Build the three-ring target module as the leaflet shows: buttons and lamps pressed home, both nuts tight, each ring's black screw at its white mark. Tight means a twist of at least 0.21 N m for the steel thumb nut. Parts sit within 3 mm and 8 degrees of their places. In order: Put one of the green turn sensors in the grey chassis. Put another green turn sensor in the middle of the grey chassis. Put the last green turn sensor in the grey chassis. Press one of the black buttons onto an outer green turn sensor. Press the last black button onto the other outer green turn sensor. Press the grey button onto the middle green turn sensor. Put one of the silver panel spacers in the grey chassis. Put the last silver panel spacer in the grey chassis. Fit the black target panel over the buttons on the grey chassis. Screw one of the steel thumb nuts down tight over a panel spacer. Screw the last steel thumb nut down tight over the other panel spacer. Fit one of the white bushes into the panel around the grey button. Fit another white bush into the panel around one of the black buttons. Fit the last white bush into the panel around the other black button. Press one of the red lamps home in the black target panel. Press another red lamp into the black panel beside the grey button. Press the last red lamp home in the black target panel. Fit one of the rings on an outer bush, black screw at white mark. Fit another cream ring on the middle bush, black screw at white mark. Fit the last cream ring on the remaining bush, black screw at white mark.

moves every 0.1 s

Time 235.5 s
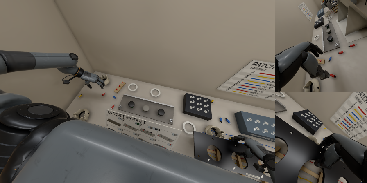C557 R638658253498600503530498595048t516514624i526578625m506579624r486542556e581588161 L419641348499600497400499492070t517496624i527410625m506410625r487460566e381538285 E517557

R488497530
R487497532
R487497532
R487496531
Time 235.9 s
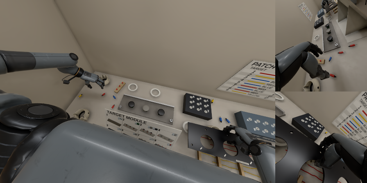C557 R633657267498600503530498595048t516514624i526578625m506579624r486542556e584594168 L419641348499600497400499492070t517496624i527410625m506410625r487460566e381538285 E517557

R487496530
R487497530t505539489r500501500
R488498531
R489498531
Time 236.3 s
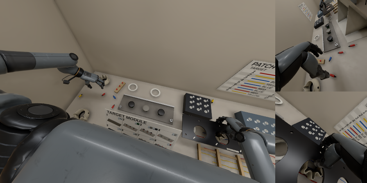C557 R628657281498600503530498595048t517514624i526578625m506578624r486543556e586601176 L419641348499600497400499492070t517496624i527410625m506410625r487460566e381538285 E517557

R488498531e501515523
R488498531
R487497531
R488498530
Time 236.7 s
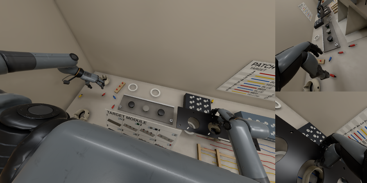C557 R623657295498600503530498595048t517514624i526578625m506578624r486543556e587607186 L419641348499600497400499492070t517496624i527410625m506410625r487460566e381538285 E517557

R489498527
R491497522
R493497515
R495497509
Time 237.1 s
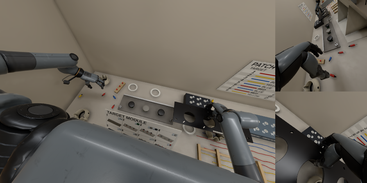C557 R619657303498600503530498595048t517514624i526578625m506578624r486543556e588610194 L419641348499600497400499492070t517496624i527410625m506410625r487460566e381538284 E517557

hold
R499498500
hold
hold
R493498502
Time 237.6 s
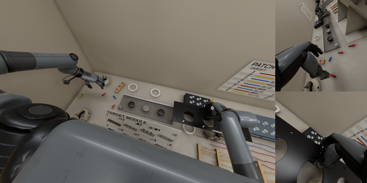C557 R619657304498600503530498595048t517514624i526578625m506578624r486543556e588611195 L419641348499600497400499492070t517496624i527410625m506410625r487460566e381538285 E517557

R486498504
R480498507
R475497508
R472497509499500501500
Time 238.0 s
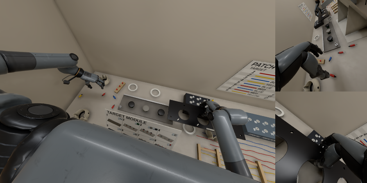C557 R609657307498600503530498595048t517514624i526578625m506578624r486543556e585613197 L419641348499600497400499492070t517496624i527410625m506410625r487460566e381538285 E517557

R472498509
R472498509
R472498508
R472499508500500501500
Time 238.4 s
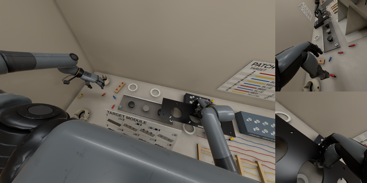C557 R598657311498600503530498595048t517514624i526578625m506578624r486543556e581616199 L419641348499600497400499492070t517496624i527410625m506410625r487460566e381538285 E517557

R472499509
R472499509
R472498509499499501500
R475498508
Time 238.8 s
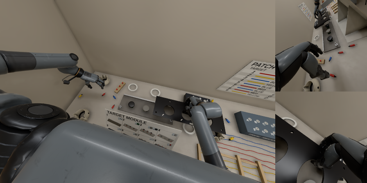C557 R585657316497600503530498595048t517514624i526578625m506578624r486543556e576619202 L419641348499600497400499492070t517496624i527410625m506410625r487460566e381538285 E517557

R479498507
R485498504
R490498502
R494498501
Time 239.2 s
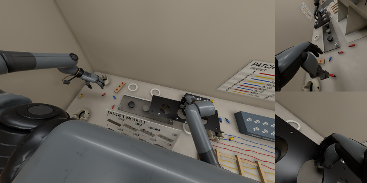C557 R579658317497600503530498595048t517514624i526578625m506578624r486543556e573620205 L419641348499600497400499492070t517496624i527410625m506410625r487460566e381538285 E517557

hold
hold
hold
Re510497499
R500498500e530488498
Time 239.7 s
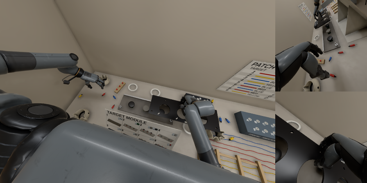C557 R579657317497600503530498595048t517514624i526578625m506578624r486543556e575620205 L419641348499600497400499492070t517496624i527410625m506410625r487460566e381538285 E517557

Re545480499
Re548475502
Re560465505
Re550465508
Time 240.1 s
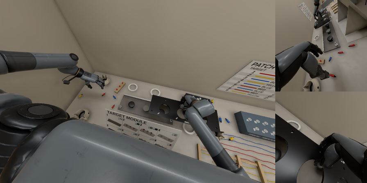C557 R579657318497600503530498596048t517514624i526578625m506578624r486543556e594610206 L419641348499600497400499492070t517496624i527410625m506410625r487460566e381538285 E517557

Rt503539488m500482495e540467511
Re536466513
Re532466515
Re528466517
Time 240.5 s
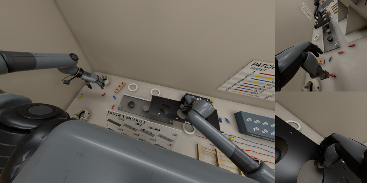C557 R579657318497600503530498595048t517514624i526578625m506578624r486543556e609596211 L419641348499600497400499492070t517496624i527410625m506410625r487460566e381538285 E517557

Re524466518
Re520466519
Re517467520
Re514469520
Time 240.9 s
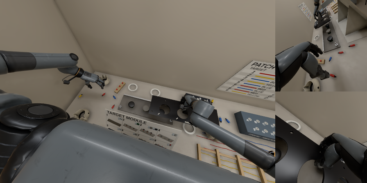C557 R579658318497600503530498595048t517514624i526578625m506578624r486543556e618582219 L419641348499600497400499492070t517496624i527410625m506410625r487460566e381538285 E517557

Re511471520
Re509472519
Re507473519
Re505474519
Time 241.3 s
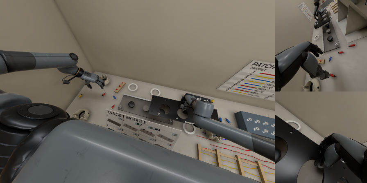C557 R579657318497600503530498595048t517514624i526578625m506578624r486543556e622570227 L419641348499600497400499492070t517496624i527410625m506410625r487460566e381538284 E517557

Re503476519
R500498499e501482514
hold
hold
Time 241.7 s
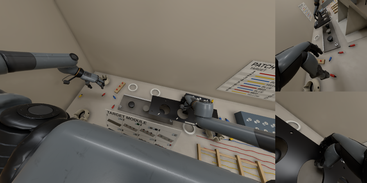C557 R579658317497600503530498595048t517514624i526578625m506578624r486543556e623564232 L419641348499600497400499492070t517496624i527410625m506410625r487460566e381538285 E517557

hold
hold
R493498502
R486499504e498505511
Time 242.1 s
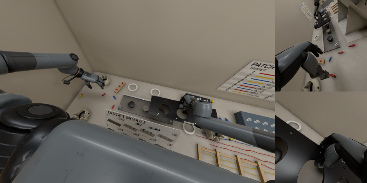C557 R577658318496600503530498595048t516514624i526578625m506578624r486543556e622564233 L419641348499600497400499492070t517496624i527410625m506410625r487460566e381538285 E517557

R477499507
R471499509
R468499510e490513521
R470501509
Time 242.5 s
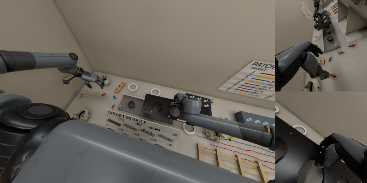C557 R565658322497600503530498595048t516514624i526578625m506578624r486543556e620570240 L419641348499600497400499492070t517496624i527410625m506410625r487460566e381539284 E517557

R469500509e489513521
R468500508499501501500
R470499508e487512521
R471499508
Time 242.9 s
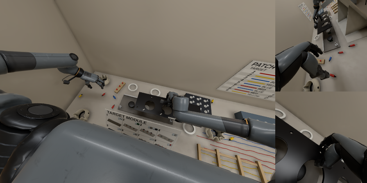C557 R551659326496600503531499595048t516514624i526578625m506578624r486543556e614576249 L419641348499600497400499492070t517496624i527410625m506410625r487460566e381538284 E517557

R469499508
R468499509500500500500e483512521
R469498509
R469498509
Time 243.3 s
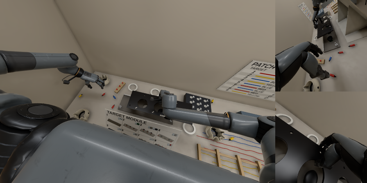C557 R538659330496600503531498595048t516514624i526578625m506578624r486543556e607581258 L419641348499600497400499492070t517496624i527410625m506410625r487460566e381538284 E517557

R469499509e479509520
R470500509
R471501509
R473503508
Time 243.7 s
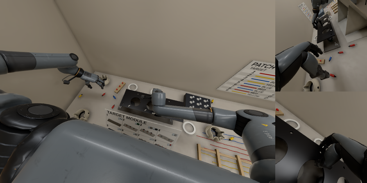C557 R524661334496600503531498595048t516514624i526578625m506578624r486543556e597586266 L419641348499600497400499492070t517496624i527410625m506410625r487460566e381538285 E517557

R477506507t505539488e480508513
R481510505
R487514502
R494517500
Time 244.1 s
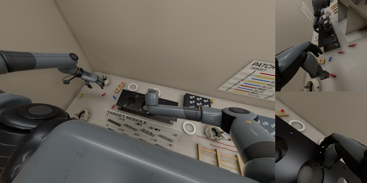C557 R517666336496600503531498595048t517514624i526578625m506578624r486543556e590591270 L419641348499600497400499492070t517496624i527410625m506410625r487460566e381538284 E517557

R498514499e494505500
R500508499
R500503500
hold
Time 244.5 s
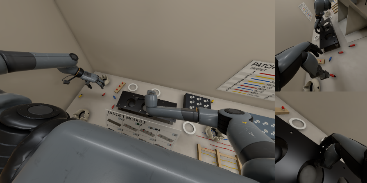C557 R517671337496600503531498595048t517514624i526578625m506578624r486543556e587593270 L419641348499600497400499492070t517496624i527410625m506410625r487460566e381538285 E517557

hold
hold
hold
hold
R501498499
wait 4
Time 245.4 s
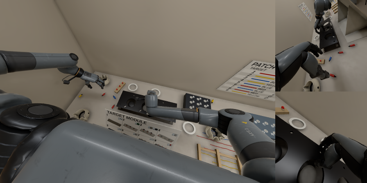C557 R517671336496600503531498595048t517514624i526578625m506578624r486543556e588593269 L419641348499600497400499492070t517496624i527410625m506410625r487460566e381538285 E517557

R499500499
R499502498
R500502498
R500501499
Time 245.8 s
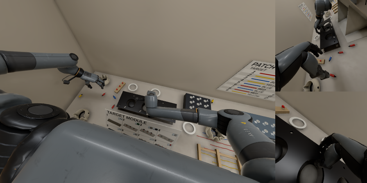C557 R517672336496600503531498595048t517514624i526578625m506578624r486543556e587593269 L419641348499600497400499492070t517496624i527410625m506410625r487460566e381538285 E517557

R500501500
R500501500
R500501499
R500500499
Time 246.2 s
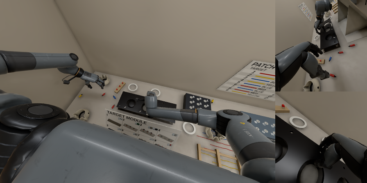C557 R517673336496600503531498595048t517514624i526578625m506578624r486543556e587594269 L419641348499600497400499492070t517496624i527410625m506410625r487460566e381538284 E517557

R500500500
R500500500
R500500500
R500500499
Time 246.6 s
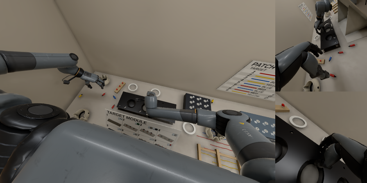C557 R517674336496600503531498595048t517514624i526578625m506578624r486543556e586594269 L419641348499600497400499492070t517496624i527410625m506410625r487460566e381538284 E517557

R500500499
R500500499
R499500500
R499500500
